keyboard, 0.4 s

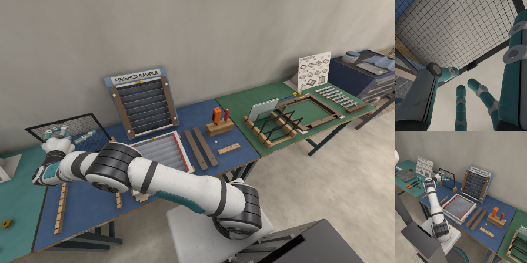R -643 542 454, -38 8 92, -4 -100 7, 25, tips 0 -21 146, 110 -35 132, 12 16 147, -12 16 146, -113 -37 129. Base. Camera 845, 0 76 64, 100 0 0

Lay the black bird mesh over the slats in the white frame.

> a25 r2 w15 i1 j1
